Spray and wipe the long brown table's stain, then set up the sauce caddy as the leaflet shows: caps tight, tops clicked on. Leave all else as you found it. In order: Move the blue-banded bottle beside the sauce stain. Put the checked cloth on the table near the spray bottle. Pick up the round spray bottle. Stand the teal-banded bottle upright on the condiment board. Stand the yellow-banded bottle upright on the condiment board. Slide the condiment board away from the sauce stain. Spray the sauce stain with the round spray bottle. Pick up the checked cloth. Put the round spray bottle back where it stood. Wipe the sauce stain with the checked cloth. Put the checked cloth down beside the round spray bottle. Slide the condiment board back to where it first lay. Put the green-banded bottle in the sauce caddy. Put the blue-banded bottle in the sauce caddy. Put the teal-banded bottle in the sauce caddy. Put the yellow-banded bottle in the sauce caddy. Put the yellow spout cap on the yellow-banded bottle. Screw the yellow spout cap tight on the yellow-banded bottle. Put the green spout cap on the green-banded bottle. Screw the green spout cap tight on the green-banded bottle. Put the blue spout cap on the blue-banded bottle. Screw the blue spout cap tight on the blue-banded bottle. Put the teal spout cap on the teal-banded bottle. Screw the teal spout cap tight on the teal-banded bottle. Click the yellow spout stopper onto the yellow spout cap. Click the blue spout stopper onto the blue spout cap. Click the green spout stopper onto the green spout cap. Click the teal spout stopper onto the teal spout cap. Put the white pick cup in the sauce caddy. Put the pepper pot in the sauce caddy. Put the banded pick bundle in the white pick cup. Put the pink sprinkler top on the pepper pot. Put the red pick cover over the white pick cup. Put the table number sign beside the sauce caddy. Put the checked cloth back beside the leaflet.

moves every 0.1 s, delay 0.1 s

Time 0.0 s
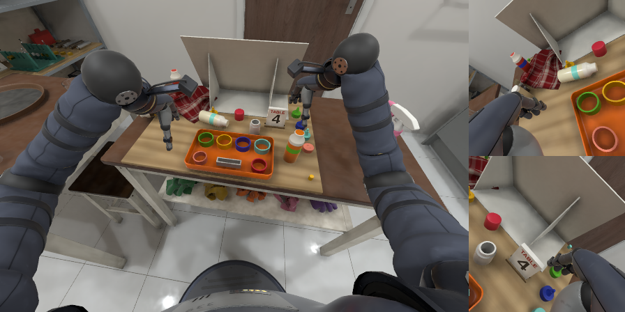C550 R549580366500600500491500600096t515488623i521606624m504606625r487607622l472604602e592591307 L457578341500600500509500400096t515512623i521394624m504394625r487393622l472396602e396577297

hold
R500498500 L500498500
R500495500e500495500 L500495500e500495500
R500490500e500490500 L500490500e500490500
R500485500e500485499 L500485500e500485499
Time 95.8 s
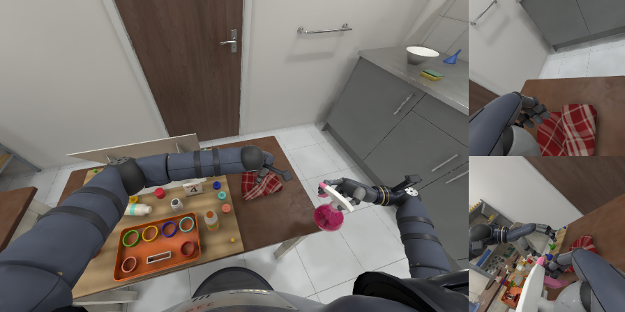C550 R578628314412509453454511588053t515515624i524579625m505587625r490543556l478542551e605617242 L527638345500600499447500415065t515494625i521413625m504413625r487413621l473412610e434586309

hold
hold
Li500499500l500498499
Lt500504500i500495500m500497500r500505500l500499500
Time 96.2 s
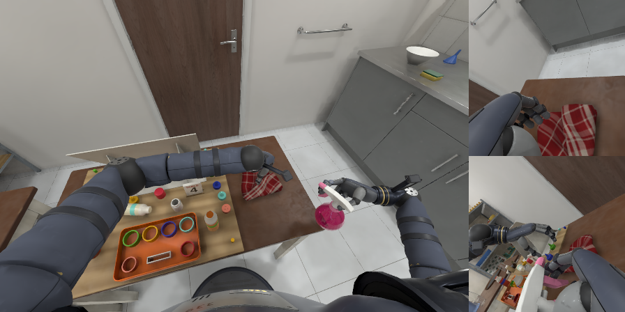C550 R578628314412509453454511588053t515515624i524578625m505587625r490543556l478542551e605617242 L527638345500600499447500415065t515494625i521413625m504413625r487413621l473412610e434586309

Lt500510500i501488500m501491500r501526491l502514501
Lt500515499i502487500m502485500r502544468l505540489
Lt500514498i502488499m502484500r502538452l506547465
Li502493499r502519461l503529452
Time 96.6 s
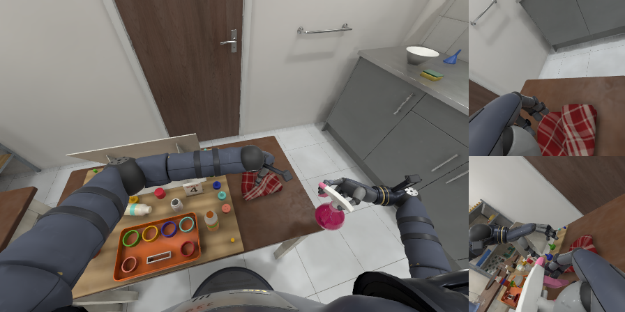C550 R578628314412509453454511588053t515515624i524578625m505587625r490543556l478542551e605617242 L527638345500600499447500415085t515503625i522402626m505404626r488442609l475432610e434586309

Ll501507464
Rt503510499i499492499m500495500
Lr500499495l501499495
Ll500500498
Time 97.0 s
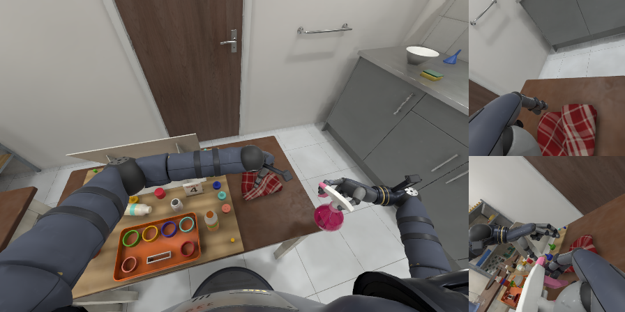C550 R578628314412509453454511588053t515515624i524578625m505586625r490543556l478542551e605617242 L527638345500600500447500415096t515512623i524395625m506394626r490461571l479461562e434586309

hold
hold
hold
hold
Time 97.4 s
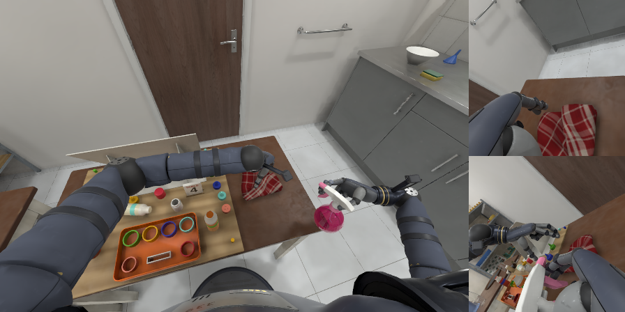C550 R578628314412509453454511588052t516515624i523578625m505586626r490543556l478542551e605617242 L527638345500600499447500415096t515512623i524395625m506394626r490460567l479461560e434586309

hold
hold
Rt501510499m500497499 L477500495501497504500t500499501i500501500m500502500
L455500490503494508500t500497502i500502501m500504500
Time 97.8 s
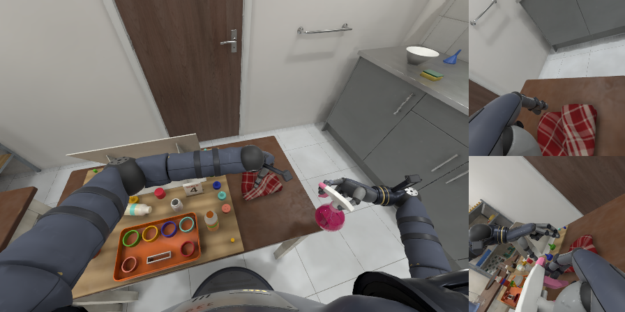C550 R578628314412509453454511588052t516515624i523578625m505586626r490543556l478542551e605617242 L527638345500600499447500415096t515512623i524395625m506394626r490460567l479461560e434586309

L445500488503493510500e465494496
L446501487503493510500t500496501i500501500m500503500e466492495
L447501488503493510500t500496501i500501500r500500499e467493493
L447500489503493510500t500490502i500504501m500505500r500500497l500500498e468494491
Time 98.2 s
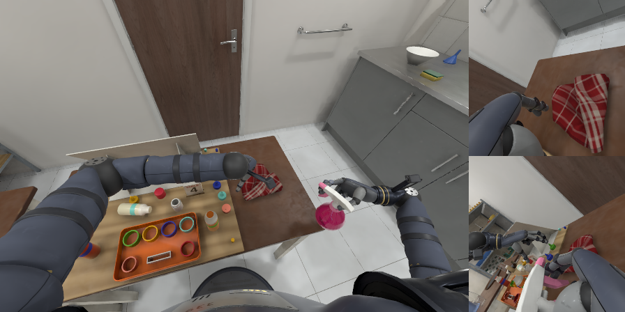C550 R578627315412509453454511588052t515515624i523578625m506586625r490543556l478542551e605617242 L507638340488599503455497411096t515509624i524398626m506398626r490460567l479461560e421584307

L446500488502493510500t500499501i499500500m500501500r500500499l501500500e468492490
L445501488502493510500t501494502i500503501m500503500r500500499l500500499
L446501488503493511500t500503499i500501499m500502500r500500501l500500501
L446501488503493511500t500501499i500503499m500504500r500500501
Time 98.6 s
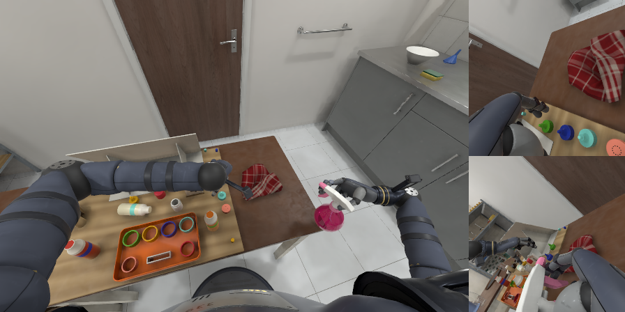C550 R578627314412509453454511588052t515515624i523578625m506586625r490543556l478542551e605617242 L483638336474596505465496406087t515503626i523400626m506401626r490460565l479461559e406582302

L447501488503493510500m500503500e471492484
L447501489502493510500t500499499i500504500m500504500e471491483
L446501489502493510500t500497500e473492481
L446501489503493510500t500496500i500505500m500504500e473491479
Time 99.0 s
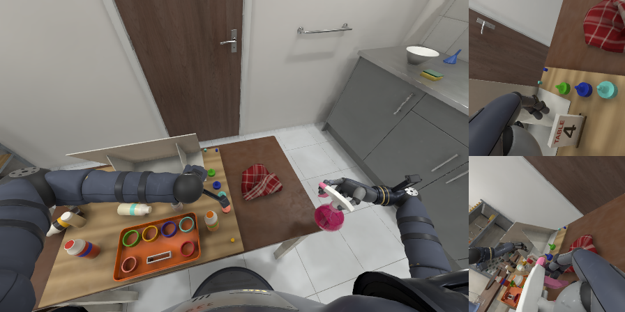C550 R578627314412509453454511588052t515515624i523578625m506586625r490543556l478542551e605617242 L460638331459591506476495403083t515503625i523404625m506405625r490460566l478461559e394579295

L447501489503493510500t500496500
L447501488503493510500t500496500i500504500m500504500
L447502488502493510500t500496500
L448503489503493510500t500497500i500503500e478491475
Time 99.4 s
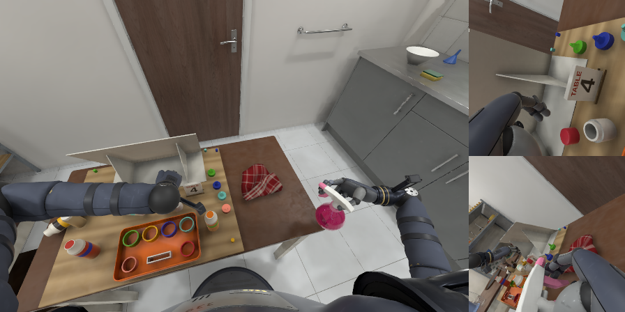C550 R578628314412509453454511588052t514515624i523578625m506586625r490543556l478542551e605617242 L436638326446584505486497401074t515498625i523410625m506409625r490460566l478461559e382575284

L452511490503493510500t500489500i500506500m500506499r500500498l501500498e483494479
L460519492502494508500t500499500i500501500m500501500r500500501l501500500
L476530495t500491500i500505500m500506500r500500499l500500499
L491535498500499502500t500503500i500498500m500498501r500500501l500500501
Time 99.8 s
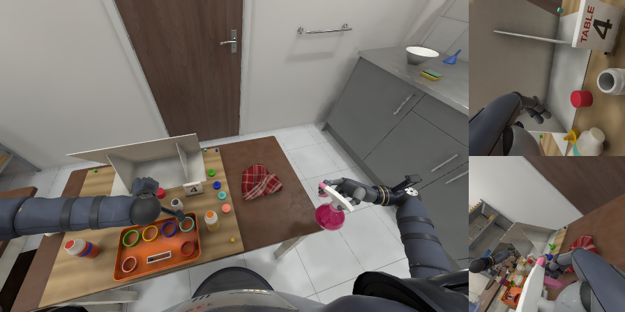C550 R578627315412509453454511588052t515515624i523578625m506586625r490543556l478542551e605617242 L416643322435576502497500400061t515491625i523415625m506414625r490460565l479461559e374574275

L499524499m500498500
hold
hold
L500500499
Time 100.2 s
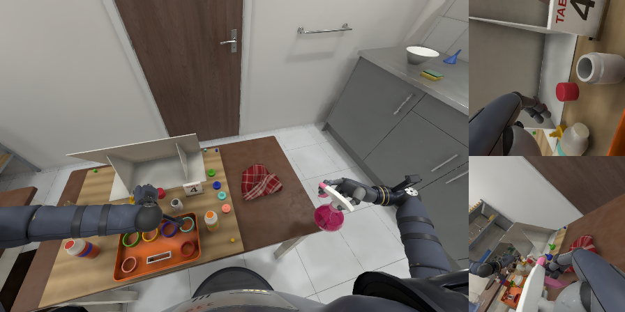C550 R578628314412509453454511588052t515515624i523578625m506586625r490543556l478542551e605617242 L413652321434575501497500400065t515493625i523413626m506413625r490460566l479461559e376578274

hold
hold
hold
hold
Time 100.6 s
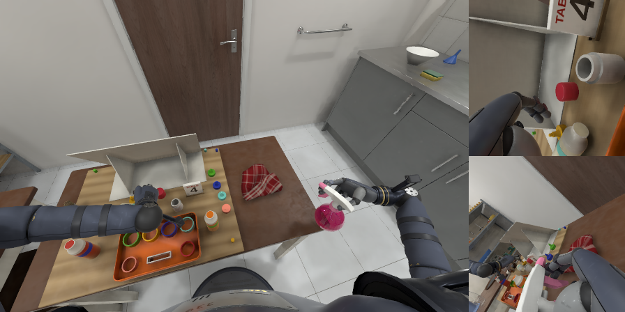C550 R578628314412509453454511588052t515515624i523578625m506586625r490543556l478542551e605617242 L413652321434575501497500400066t515493625i523413625m506412625r490460566l479461559e376578274

hold
hold
hold
hold
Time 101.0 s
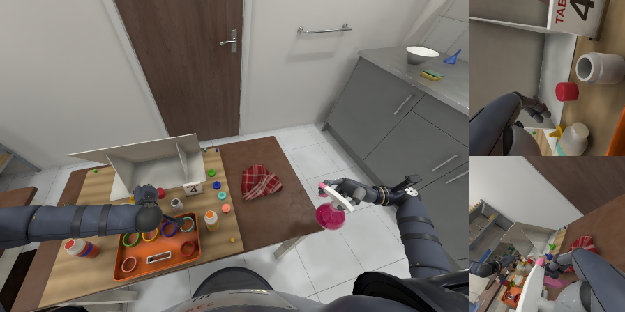C550 R578628314412509453454511588052t514515624i523578625m506586625r490543556l478542551e605617242 L413652321434575501497500400066t515493625i523413625m506412625r490460566l479461559e376578274

hold
hold
hold
hold
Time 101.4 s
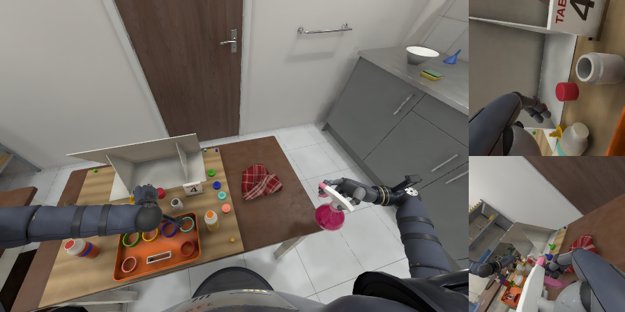C550 R578628314412509453454511588052t515515624i523578625m506586625r490543556l478542551e605617242 L413652321434575501497500400066t515493625i523413625m506412625r490460566l479461559e376578274

hold
hold
hold
hold
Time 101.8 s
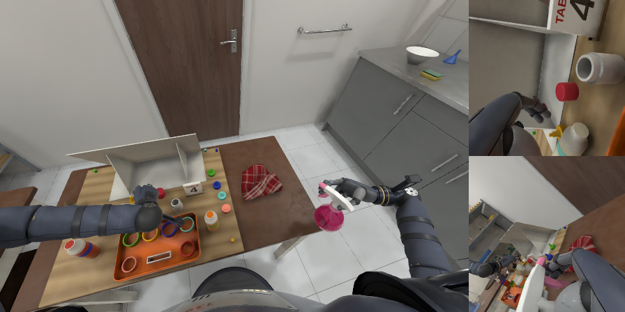C550 R578628314412509453454511588052t515515624i523578625m506586625r490543556l478542551e605617242 L413652321434575501497500400066t515493625i523413625m506412625r490460566l479461559e376578274

hold
hold
hold
hold
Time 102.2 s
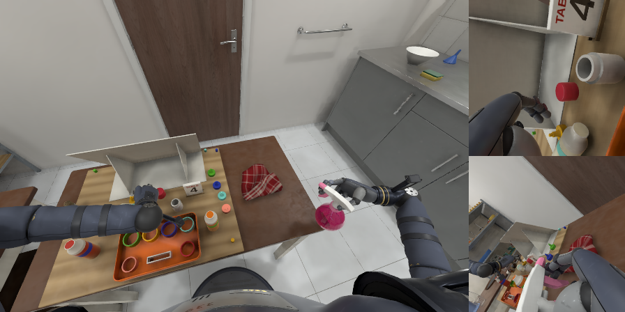C550 R578628314412509453454511588052t515515624i523578625m506586625r490543556l478542551e605617242 L413652321434575501497500400066t515493625i523413625m506412625r490460566l479461559e376578274

hold
hold
hold
hold
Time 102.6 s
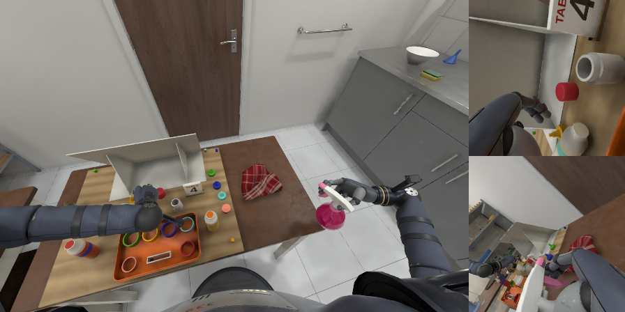C550 R578628314412509453454511588052t514515624i523578625m506586625r490543556l478542551e605617242 L413652321434575501497500400066t515493625i523413625m506412625r490460566l479461559e376578274

hold
hold
hold
hold
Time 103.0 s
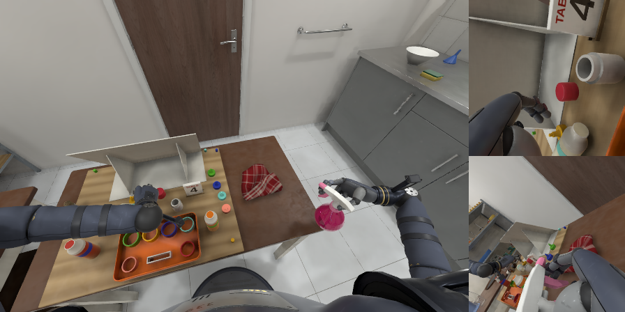C550 R578628314412509453454511588052t515515624i523578625m506586625r490543556l478542551e605617242 L413652321434575501497500400066t515493625i523413625m506412625r490460566l479461559e376578274

hold
hold
hold
hold
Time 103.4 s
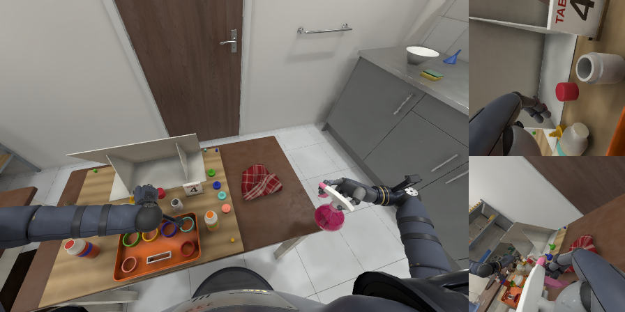C550 R578628314412509453454511588052t515515624i523578625m506586625r490543556l478542551e605617242 L413652321434575501497500400066t515493625i523413625m506412625r490460566l479461559e376578274

hold
hold
hold
hold
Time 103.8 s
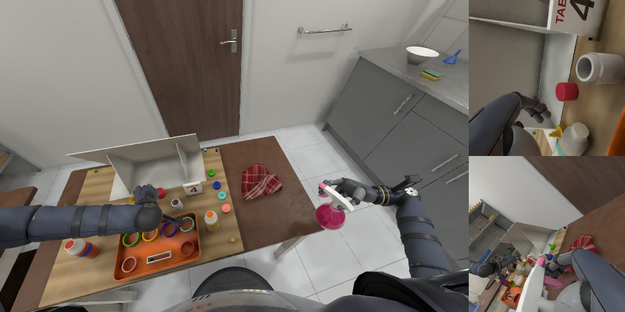C550 R578628314412509453454511588052t514515624i523578625m506586625r490543556l478542551e605617242 L413652321434575501497500400066t515493625i523413625m506412625r490460566l479461559e376578274

hold
hold
hold
hold
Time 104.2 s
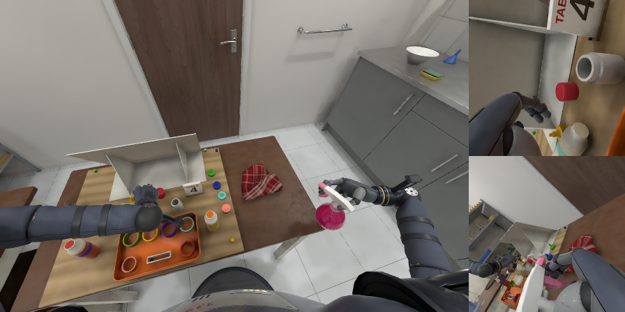C550 R578628314412509453454511588052t515515624i523578625m506586625r490543556l478542551e605617242 L413652321434575501497500400066t515493625i523413625m506412625r490460566l479461559e376578274

L494509500
L489519501
L487523500e499503497
L488522500e500503498
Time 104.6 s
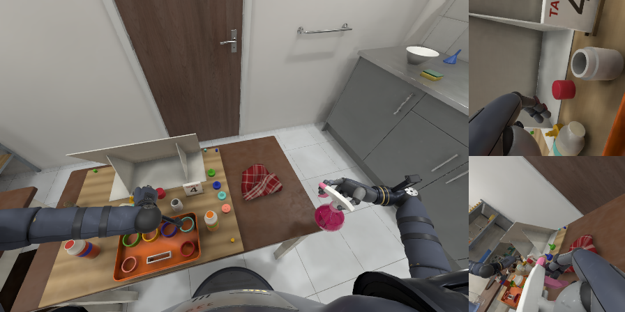C550 R578628314412509453454511588052t515515624i523578625m506586625r490543556l478542551e605617242 L411656321434575501498500400066t515493625i523413625m506412625r490460566l479461559e375579273

L488520501e500504497
L489517500e499504496
L493510500e499502498
hold
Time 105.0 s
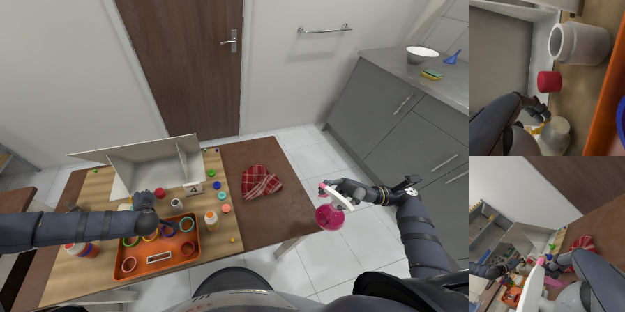C550 R578628314412509453454511588051t515515624i523578625m506586625r490543556l478542551e605617242 L406665321434575501498499400066t515493625i523413625m506412625r490460566l479461559e376581272

hold
Lt500497500i500504500m500504500
Lm500505500
Lt500496500i500504500m500505500
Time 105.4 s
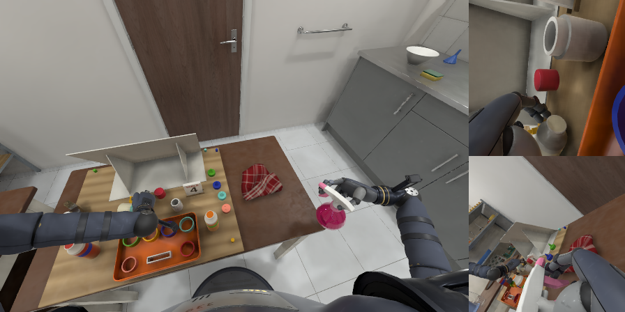C550 R578627314412509453454511588051t514515624i523578625m506586625r490543556l478542551e605617242 L405666321434575501497500400065t515493625i523414625m506413625r490460566l479461559e376581272

Lt500497500i500505500m500505500
Lt500497500i500505500m500505500
Lt500497500i500505500m500505500
Lt500496500i500505500m500505500
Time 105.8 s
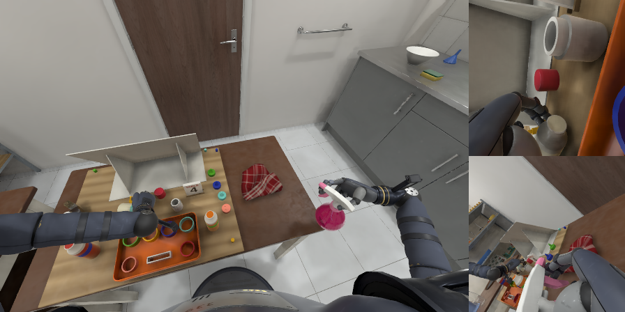C550 R578627314412509453454511588051t515515624i523578625m506586625r490543556l478542551e605617242 L405665321434575501497500400054t515489625i523420626m506420625r490460566l479461559e376581272

Lt500496500i500505500m500505500
Lt500496500i500505500m500505500
Lt500496500i500505500m500505500
Lt500495500i500505500m500501500
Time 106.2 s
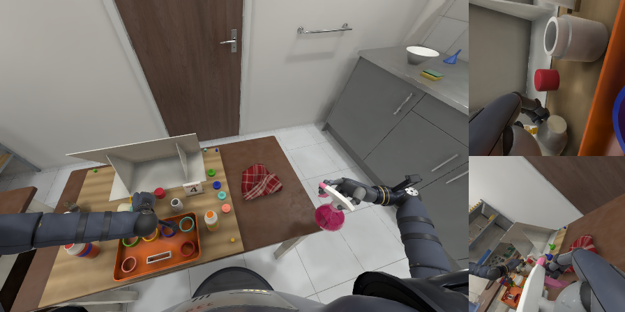C550 R578627314412509453454511588051t515515624i523578625m506586625r490543556l478542551e605617242 L405665321434575501497500400043t515484625i523426626m506426625r490460566l479461559e376581272

Lt500500499i500506500
Lt501489498i500505499m500505498r500500499l500500499
Lt502478495i499509497m500511496r500500497l500500497
Lt503469492i498513496m500514495l501500497
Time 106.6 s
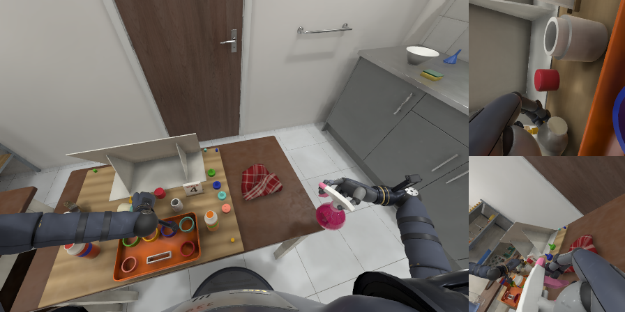C550 R578627314412509453454511588051t514515624i523578625m506586625r490543556l478542551e605617242 L405665321434575501497500400041t515484624i524430626m506427625r490460566l479461559e376581272

Lr500500497
Li498514496m500514496r500500497l501499498
Ll501499498
Lr500500497l500500498
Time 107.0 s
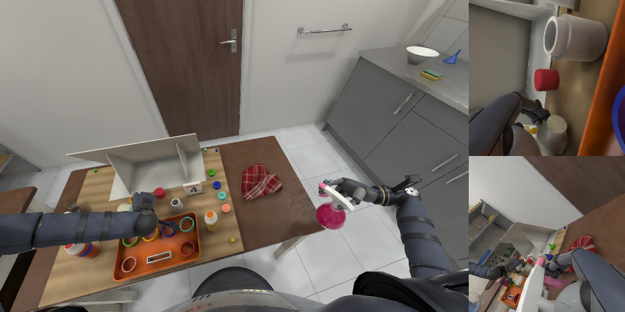C550 R578627314412509453454511588051t514515624i523578625m506586625r490543556l478542551e605617242 L405666321434575501497500400038t516482624i523429625m506428625r490460562l479461556e376581272

Lm499514496r500500497l500500498
hold
Lt502471492r500499498l500499498
hold
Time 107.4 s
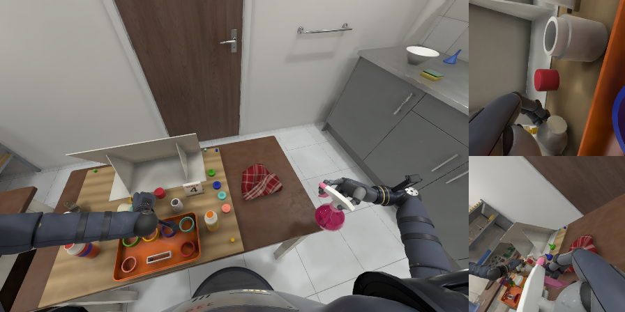C550 R578627314412509453454511588051t515515624i523578625m506586625r490543556l478542551e605617242 L405666321434575501497500400038t516482624i523429625m506428625r490460559l479460553e376581272

hold
Lr499499499l500499499
hold
hold
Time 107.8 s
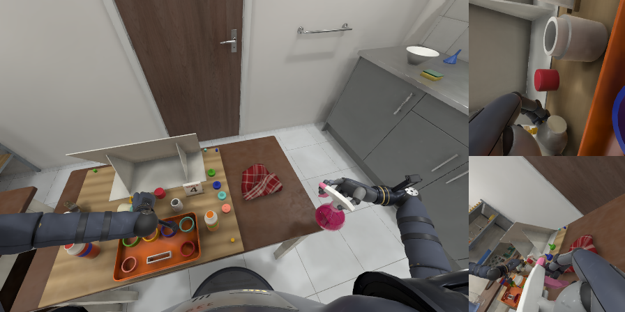C550 R578627314412509453454511588051t515515624i523578625m506586625r490543556l478542551e605617242 L405666321434575501497500400038t516482624i523429625m506428625r490459557l479459552e376581272

Lt501471492r500499499
hold
hold
hold
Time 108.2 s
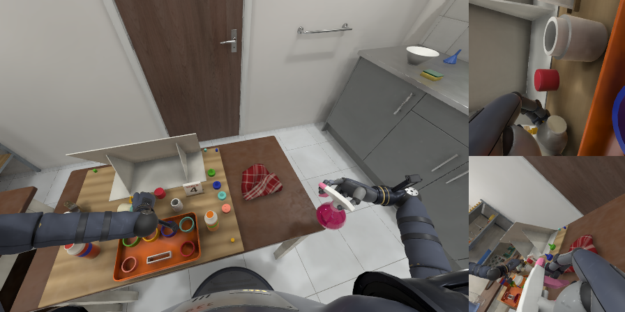C550 R578627314412509453454511588051t514515624i523578625m506586625r490543556l478542551e605617242 L405666321434575501497500400038t515482624i523429625m506428625r490458556l478458551e376581272

hold
hold
hold
hold
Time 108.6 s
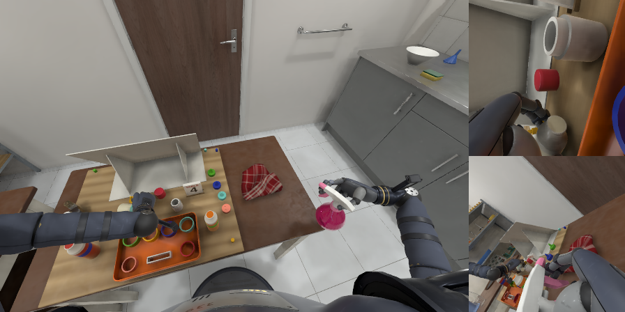C550 R578627314412509453454511588051t515515624i523578625m506586625r490543556l478542551e605617242 L405666321434575501497500400038t515482624i523429625m506428625r490458556l478458551e376581272

hold
hold
hold
Le499503496
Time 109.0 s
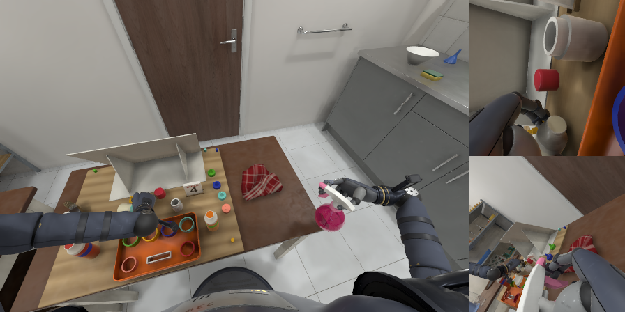C550 R578627314412509453454511588051t515515624i523578625m506586625r490543556l478542551e605617242 L405666321434575501497500400038t515482624i523429625m506428625r490458556l478458551e376581272

Le497509487
L500500499e497514481
Le497515479
Le498515479
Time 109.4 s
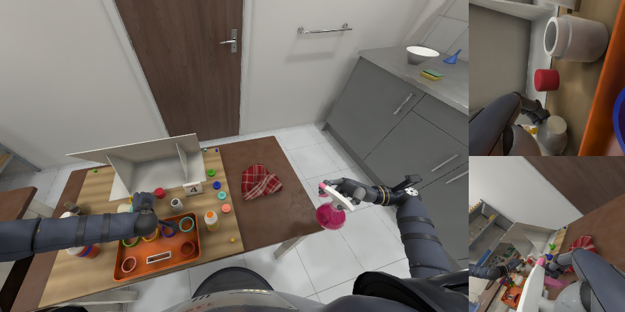C550 R578627314412509453454511588051t514516624i523577625m506586625r490543556l478542551e605617242 L405666321434575501498500400038t515482624i523429625m506428625r490458556l478458551e375584267

Le499515480
Le500515480
Le502516480
Le503516480
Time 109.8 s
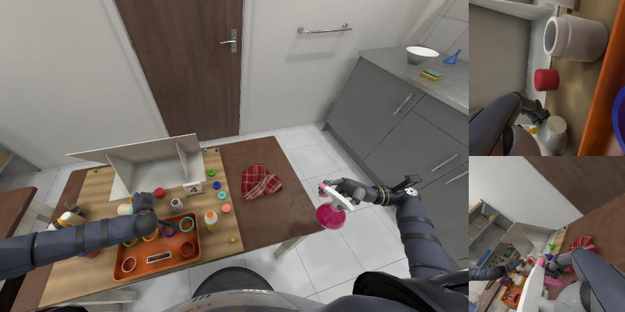C550 R578627314412509453454511588051t514516624i523577625m506585625r490543556l478542551e605617242 L405666321434575501498499400038t515482624i523429625m506428625r490458556l478458551e375591259

Le504516480
Le505516480
Le506516480
Le508517479
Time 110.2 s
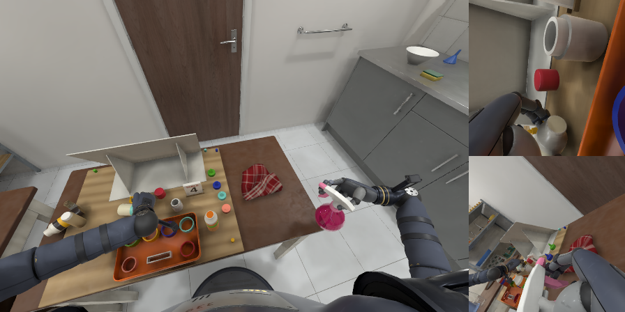C550 R578627314412509453454511588051t515516624i523578625m506585625r490543556l478542551e605617242 L405666321434575501498500400038t515482624i523429625m506428625r490458556l478458551e377598251

Le509517479
L500500499e507512485
Le503505493
hold
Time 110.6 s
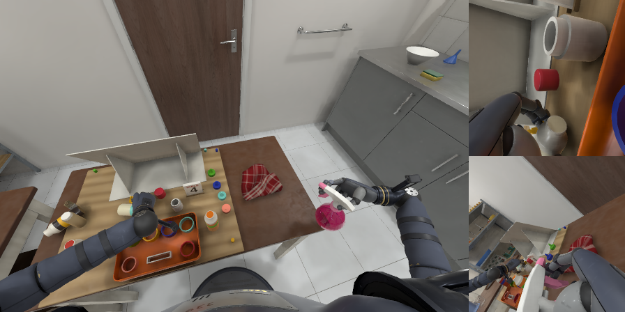C550 R578627315412509453454511588051t515516624i523577625m506585625r490543556l478542551e605617242 L405666321434575501497500400038t515482624i523429625m506428625r490458556l478458551e380604243

hold
hold
hold
hold
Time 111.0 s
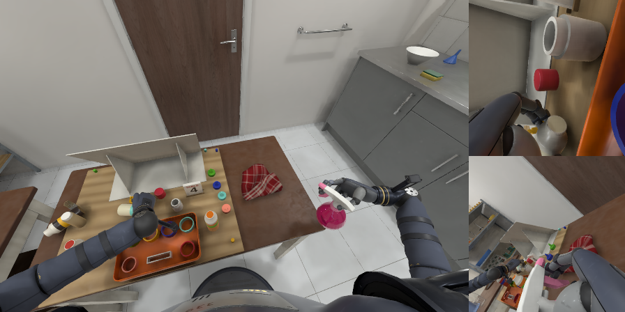C550 R578628314412509453454511588051t514516624i523577625m506585625r490543556l478542551e605617242 L405666321434575502497500400038t515482624i523429625m506428625r490458556l478458551e381605243

hold
hold
hold
hold
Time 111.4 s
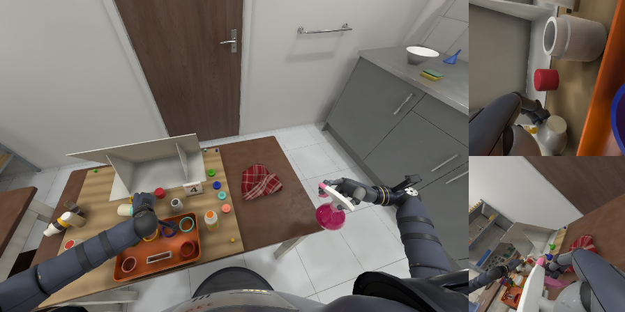C550 R578628314412509453454511588051t515516624i523577625m506585625r490543556l478542551e605617242 L405666321434575502497500400038t515482624i523429625m506428625r490458556l478458551e381605243

hold
L501488500501494490500
L502476500501488480500
L502473500502486476500
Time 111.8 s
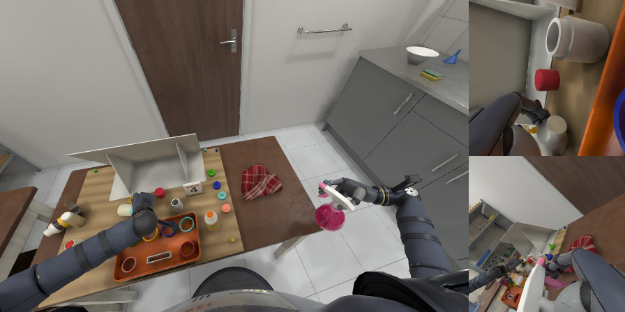C550 R578628314412509453454511588051t515516624i523577625m506585625r490543556l478542551e605617242 L406664321438578500501500400038t515482624i523429625m506428625r490458556l478458551e380604242

L503478500503486477500
L502482499504486477500
L502484499505486477500
L502485499507486478500
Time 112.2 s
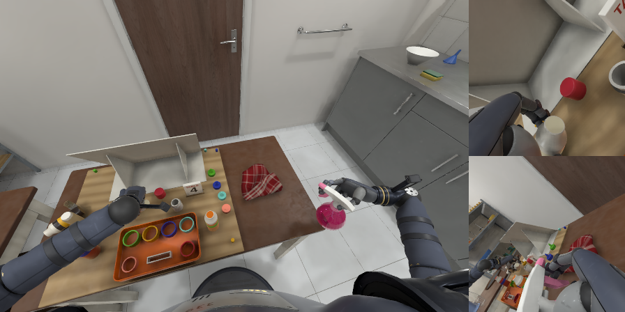C550 R578627314412509453454511588051t514516624i523577625m506585625r490543556l478542551e605617242 L408655321469595494521501402038t515482624i523430625m506428625r490458556l478458551e375598239

L502487498508486478500
L502490497509486478500e489481483
L502492497510486479500e490481483
L502493497511486480500
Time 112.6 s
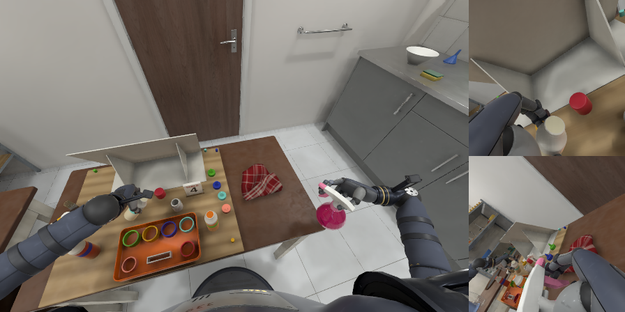C550 R578627314412509453454511588051t515516624i523577625m506585625r490543556l478542551e605617242 L410650320503600502542501409038t515482624i523430625m506428625r490458556l478458551e370591232

L502495497512486480500
L503498496513487481500
L504500496514486481500
L504502496515486482500
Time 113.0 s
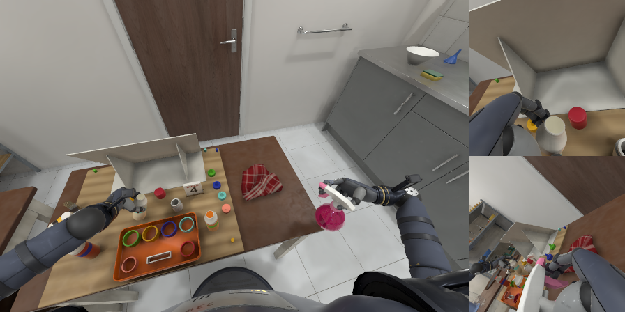C550 R578627314412509453454511588051t515516624i523577625m506585625r490543556l478542551e605617242 L413648320529593523559501419038t515482624i523430625m506428625r490458556l478458551e369586223

L504504496516486483500
L504506496517486483500
L504507496516487485500
L503505497510491491500
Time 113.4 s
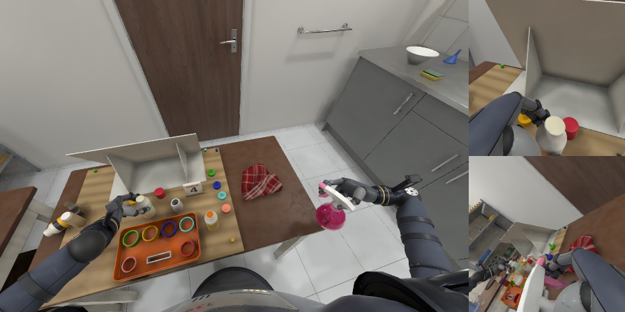C550 R578627314412509453454511588050t515516624i523577625m506585625r490543556l478542551e605617242 L415649320545574550575500433038t514482624i523430625m506428625r490458556l478458551e379597207

hold
L500500500
hold
hold
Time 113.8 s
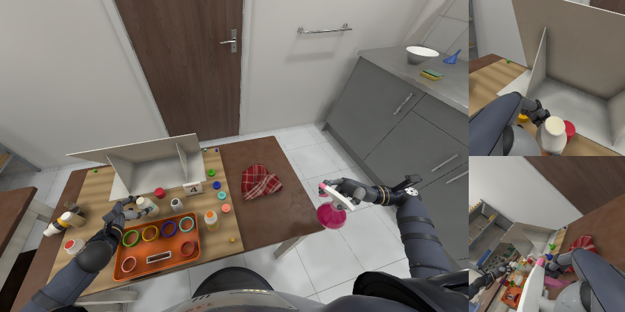C550 R578627314412509453454511588050t514516624i523577625m506585625r490543556l478542551e605617242 L416650319546566560580500440038t514482624i523430625m506428625r490458556l478458551e388603201

hold
Lt503471493i499514497m500515495r500499499
Rt503509499m500498500
hold
